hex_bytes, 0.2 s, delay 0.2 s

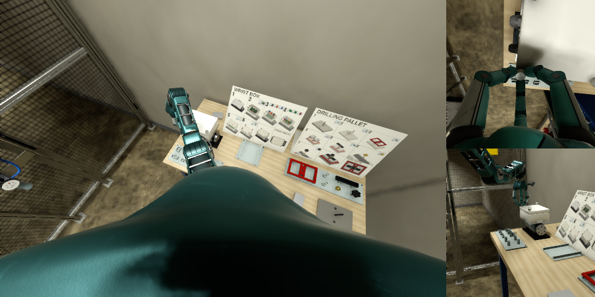R -234 675 509, 0 100 -1, 70 -1 -71, 16, tips 0 -17 153, 14 8 151, -13 8 152. Base. Camera 853, 0 89 45, 100 0 0

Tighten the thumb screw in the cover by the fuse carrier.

7FB7FD80A7FB811308D7F8007DC7FD80D8048017E68117FC800800800
